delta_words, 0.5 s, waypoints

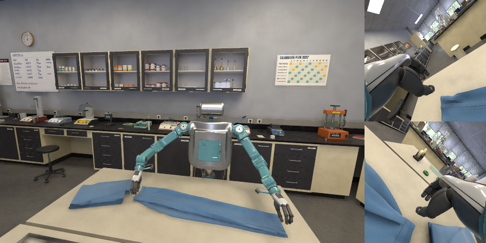R -305 681 1062, -3 98 -19, -17 -19 -97, 30, tips 15 24 124, 21 69 125, 4 69 125. L 560 679 808, 5 88 -48, -9 48 87, 30, tips 15 -24 124, 21 -69 125, 4 -69 125. Base. Camera 778, 0 18 98, 100 -1 0

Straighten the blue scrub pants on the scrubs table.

R right 30 away 5 close 15t500508500i500491500m500491500 L right 1 tipnear 1 close 1t500501500i500499500m500500500 B500500500
